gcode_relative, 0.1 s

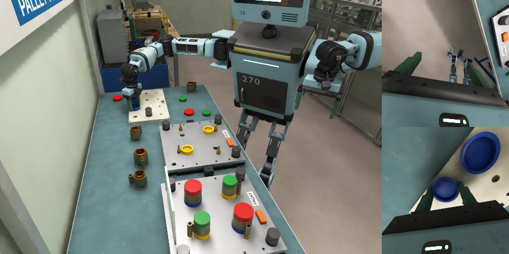R 435 -578 909, 0 -1 -100, -99 -13 0, 59. L 373 294 1127, 0 0 -100, 0 -100 0, 110. Base. Camera 1296 372 1589, -69 -46 -55, -55 83 0

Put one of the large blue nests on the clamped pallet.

T1 G91 G1 X0.0 Y0.4 Z7.0 A0.0 B0.0 C0.0 S49.0
